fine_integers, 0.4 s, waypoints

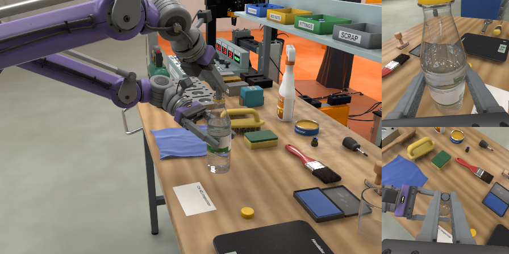R 697 35 1151, 54 38 -75, 59 -81 1, 15. L 707 27 1012, 54 -77 -35, -82 -57 0, 59. Camera 441 -743 1415, 21 89 -41, 97 -24 -2
69656,3475,115089,-26189,-8569,-10006,1465,70708,2731,101248,19631,-10321,13718,5935

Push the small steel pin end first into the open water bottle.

69614,3485,114951,-26171,-8470,-9798,35,70612,2709,101346,19612,-10319,13733,4942
